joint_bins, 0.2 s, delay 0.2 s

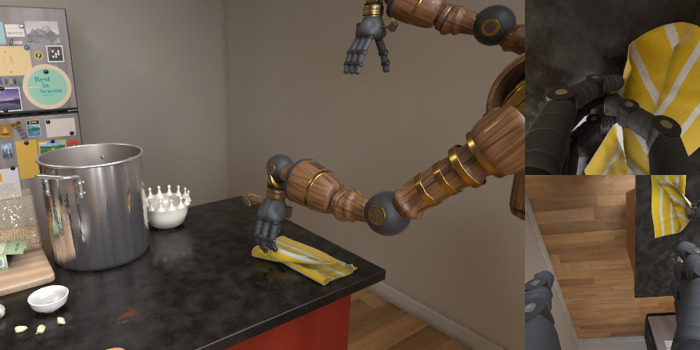R joints 111 -21 6 8 -116 -67, 666 15 1461, 0 0 -100, 0 100 0, 126, tips 0 -75 145, 23 74 147, 0 74 147, -23 74 147. L joints 39 13 61 3 -97 111, 668 388 973, 6 13 -99, 47 -88 -9, 0, tips 0 1 140, 23 2 142, 0 -14 148, -23 1 142. Torso joints 908. Camera -248 1030 1514, 79 -54 -28, -56 -83 0

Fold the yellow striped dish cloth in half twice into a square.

129 128 126 128 129 128 255 128 128 128 128 128 128 128 128 128 128 128 128 136 118 119 110 133 138 0 128 128 128 128 128 128 128 128 128 128 128 128 128
